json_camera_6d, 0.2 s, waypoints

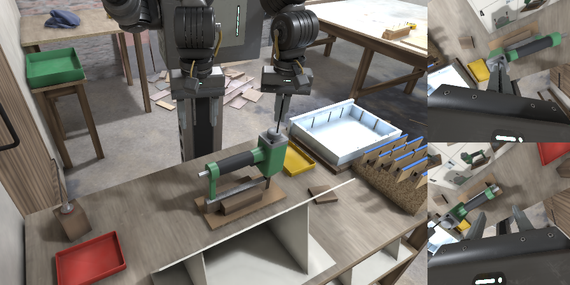R -35 -49 667, 0 79 62, -99 10 -13, 58. L 165 -66 724, 0 79 61, -99 -8 10, 3. Base. Camera 687, 1 -79 -61
{"right": {"position": [-0.035, -0.049, 0.667], "rotation": [0.167, 0.610, -0.774, -0.986, 0.101, -0.133], "gripper": 0.058}, "left": {"position": [0.165, -0.066, 0.724], "rotation": [-0.135, 0.604, -0.785, -0.991, -0.085, 0.105], "gripper": 0.003}, "base": [0.000, 0.000, 0.000]}

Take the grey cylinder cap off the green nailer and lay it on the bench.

{"right": {"position": [0.021, -0.055, 0.688], "rotation": [0.257, 0.596, -0.761, -0.967, 0.155, -0.204], "gripper": 0.058}, "left": {"position": [0.203, -0.091, 0.729], "rotation": [-0.127, 0.607, -0.785, -0.992, -0.082, 0.097], "gripper": 0.000}, "base": [0.000, 0.000, 0.000]}
